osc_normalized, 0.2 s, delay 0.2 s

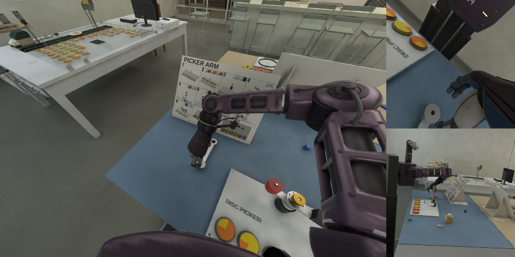R 343 24 76, 0 0 -100, -95 31 0, 50, tips 12 8 104, 20 71 105, 5 70 105, -9 34 56, -18 32 50. Base. Camera 126 13 512, 62 12 -78, 19 -98 0

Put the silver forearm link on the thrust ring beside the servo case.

[0.000, 0.000, 0.000, 0.000, 0.000, 0.000, -0.23, 0.000, 0.000, 0.000, 0.000, 0.000, 0.000, 0.000, 0.000, 0.000, 0.000, 0.000, 0.000, 0.000, 0.000, 0.000, 0.000, 0.000, 0.000]
